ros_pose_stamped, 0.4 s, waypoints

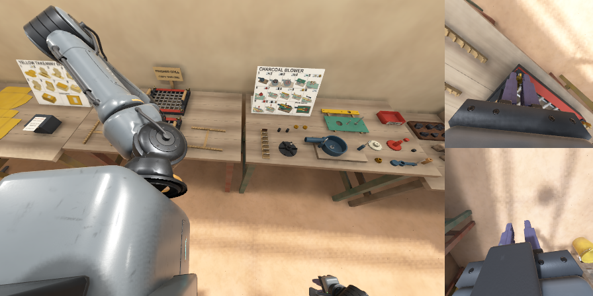R 554 -130 771, 0 -1 -100, 0 -100 1, 24. L -102 567 894, 0 0 -100, -94 -34 0, 13. Base. Head 85 58. Camera 166 69 1608, 5 53 -85, 100 -9 0
right_pose: {position: {x: 0.5543, y: -0.1301, z: 0.7708}, orientation: {x: 1.000, y: 0.000, z: 0.001, w: 0.003}}
right_gripper: {position: 0.0239}
left_pose: {position: {x: -0.1019, y: 0.5670, z: 0.8939}, orientation: {x: -0.819, y: 0.574, z: 0.002, w: 0.001}}
left_gripper: {position: 0.0133}
base: {forward: 0.0000, left: 0.0000, turn_left: 0.000}
head: {pan: 1.482, tilt: 1.011}

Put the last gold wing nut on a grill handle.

right_pose: {position: {x: 0.5543, y: -0.1299, z: 0.7708}, orientation: {x: 1.000, y: 0.000, z: 0.001, w: 0.003}}
left_pose: {position: {x: -0.1019, y: 0.5677, z: 0.8899}, orientation: {x: -0.819, y: 0.574, z: 0.002, w: 0.001}}
left_gripper: {position: 0.0000}
base: {forward: -0.0002, left: 0.0001, turn_left: 0.000}
